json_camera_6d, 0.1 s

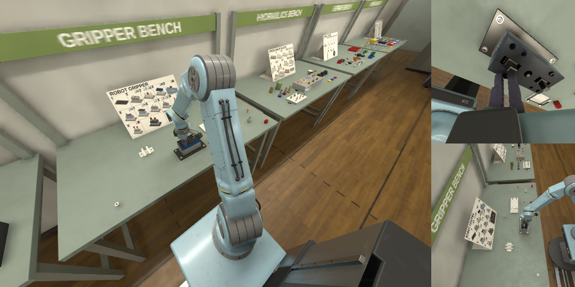R -165 -2 780, 0 69 73, 12 -72 68, 8. Base. Camera 665, 0 -68 -73
{"arm": {"position": [-0.165, -0.002, 0.780], "rotation": [-0.993, -0.084, 0.081, 0.117, -0.723, 0.680], "gripper": 0.008}, "base": [0.000, 0.000, 0.000]}

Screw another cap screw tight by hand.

{"arm": {"position": [-0.167, -0.002, 0.781], "rotation": [-0.805, -0.432, 0.407, 0.594, -0.585, 0.552], "gripper": 0.000}, "base": [0.000, 0.000, 0.000]}
